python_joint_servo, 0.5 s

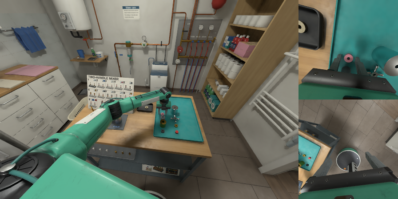R joints 100 83 -81 123 -79 105 -103, 420 -422 1142, 0 0 -100, -57 -82 0, 110. L joints 64 18 -71 65 63 -88 59, 706 121 844, 0 1 -100, 27 -96 -1, 46. Torso joints 678. Base. Camera 135 28 1478, 71 26 -65, 35 -94 0
right.servo_j([1.749, 1.450, -1.422, 2.152, -1.371, 1.824, -1.805])
right.gripper.move(0.110)
left.servo_j([1.117, 0.321, -1.239, 1.132, 1.106, -1.544, 1.022])
left.gripper.move(0.046)
torso.move(0.678)
base.move(0.000, 0.000, 0.000)

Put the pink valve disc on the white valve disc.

left.servo_j([1.108, 0.322, -1.237, 1.130, 1.104, -1.531, 1.019])
left.gripper.move(0.040)
